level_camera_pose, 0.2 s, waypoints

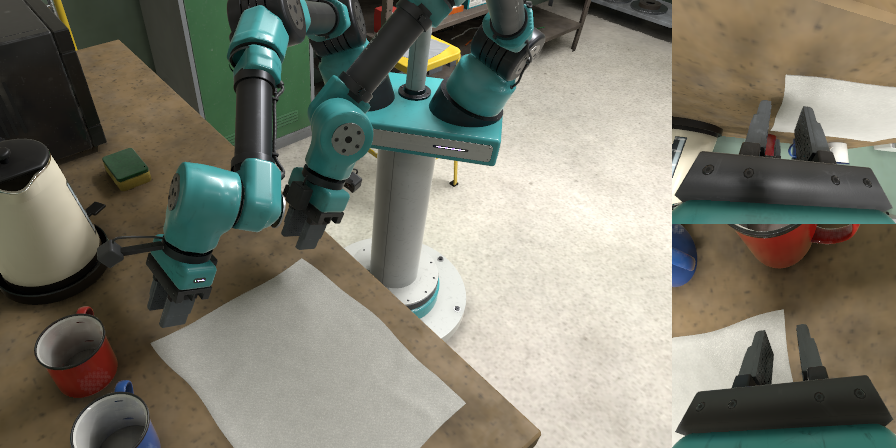R -244 625 496, -36 88 -30, -63 1 78, 29. L -58 618 645, -36 88 -31, 63 -1 -77, 30. Camera 679, 0 68 74, 100 0 0
R439656374464588470437501578029 L486655411464588469563499423030

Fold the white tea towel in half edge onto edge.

R437660372 L485659410464588469563498423030
